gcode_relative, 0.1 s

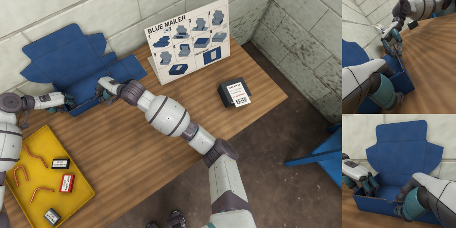R 806 -15 62, 8 58 -81, 99 7 15, 0, tips 22 48 152, 31 65 155, 6 66 154. L 830 155 29, 3 -12 -99, -17 98 -12, 4, tips 21 -49 150, 29 -72 153, 6 -74 152. Base. Camera 286 -161 978, 30 -13 -94, -41 -91 0

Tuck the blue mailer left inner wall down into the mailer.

T2 G91 G1 X-0.5 Y-0.4 Z-1.0 A1.8 B0.3 C0.0 S0.2
